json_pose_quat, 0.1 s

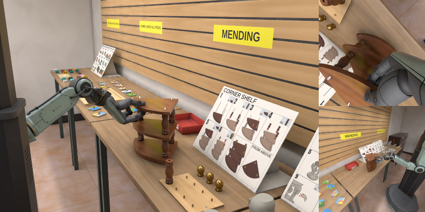R 331 -471 213, 37 -93 7, 3 -7 -100, 5, tips 20 43 148, 31 67 150, 9 68 149, -13 50 70. Base. Camera -853 -311 576, 94 -18 -29, -19 -98 0
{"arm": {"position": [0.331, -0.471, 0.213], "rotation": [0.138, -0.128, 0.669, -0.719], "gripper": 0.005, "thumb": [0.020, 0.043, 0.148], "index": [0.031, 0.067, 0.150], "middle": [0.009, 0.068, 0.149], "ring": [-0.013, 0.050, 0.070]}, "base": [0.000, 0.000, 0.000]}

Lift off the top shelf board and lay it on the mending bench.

{"arm": {"position": [0.332, -0.472, 0.217], "rotation": [0.138, -0.128, 0.667, -0.721], "gripper": 0.000, "thumb": [0.027, 0.094, 0.119], "index": [0.025, 0.039, 0.136], "middle": [0.006, 0.045, 0.136], "ring": [-0.013, 0.050, 0.068]}}
